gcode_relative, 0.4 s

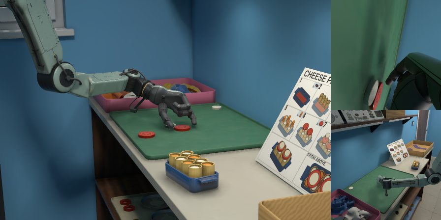R 596 -162 28, -30 -81 -50, 94 -34 -1, 45, tips 19 12 149, 19 101 150, 8 52 89, -13 48 80. Base. Camera -686 -1455 501, 66 71 -23, 73 -68 -2

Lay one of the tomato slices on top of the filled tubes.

G91 G1 X0.1 Y-0.2 Z-5.0 A0.0 B0.0 C0.0 S45.0
